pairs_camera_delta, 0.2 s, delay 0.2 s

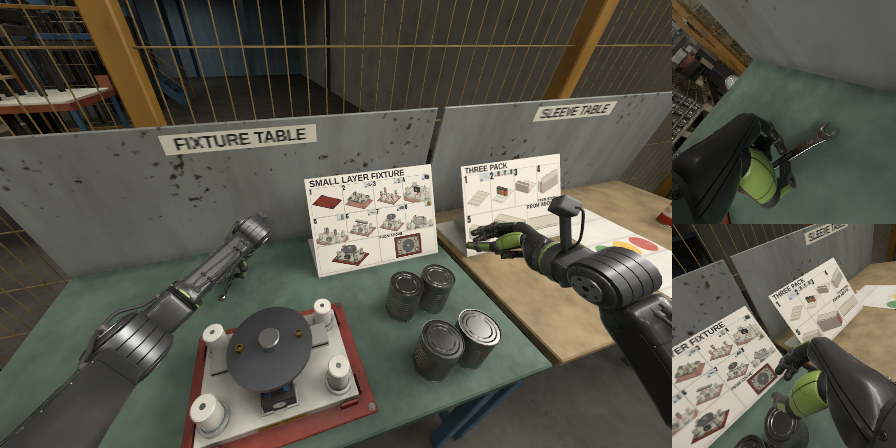R 306 36 530, -60 13 79, 68 -44 59, 23, tips 15 28 124, 24 66 126, 6 65 125, -10 41 66, -21 39 59. L -304 161 716, -2 80 60, 100 6 -5, 2, tips 18 -34 106, 19 -57 109, 6 -44 63, -10 -42 57, -22 -42 51. Base. Camera 583, 0 -80 -60

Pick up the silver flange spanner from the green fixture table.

R: position x=+0 y=+0 z=+0 rotation rx=+0.0 ry=+0.0 rz=+0.0 thumb thumb_x=+0 thumb_y=+0 thumb_z=+0 index index_x=+0 index_y=+0 index_z=-1 middle middle_x=+1 middle_y=+0 middle_z=+0 little little_x=-1 little_y=+0 little_z=+0 | L: position x=+1 y=-4 z=-3 rotation rx=-0.1 ry=+0.0 rz=+0.0 grip=-2 thumb thumb_x=+0 thumb_y=-8 thumb_z=-4 index index_x=+1 index_y=+9 index_z=-5 middle middle_x=+0 middle_y=+0 middle_z=+0 ring ring_x=+0 ring_y=-1 ring_z=-1 little little_x=+0 little_y=+0 little_z=+0 | base forward=+0 left=+0 turn_left=+0.0
